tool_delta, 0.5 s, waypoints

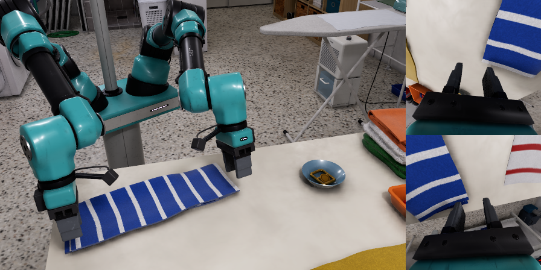R -282 557 537, 11 97 -23, 32 -25 -91, 39. L 71 549 711, 13 96 -26, -42 30 86, 43. Camera 1513, -1 54 84, 100 2 0

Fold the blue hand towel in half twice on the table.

R494494491510498540500 L449528431501500500511
